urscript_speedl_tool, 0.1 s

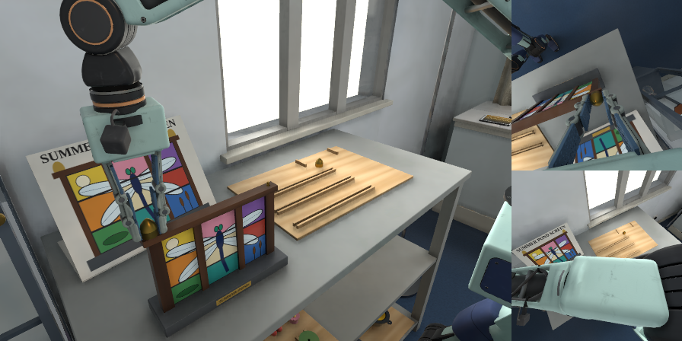R -175 291 403, 0 100 0, -87 0 -50, 25. Base. Camera 504, -1 46 89, 100 3 0

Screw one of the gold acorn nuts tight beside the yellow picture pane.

speedl(in_tool([0.000, 0.000, 0.000, 0.00, -0.01, 2.24]), a=5)
rq_move(217)
set_base([0.000, 0.000, 0.00])
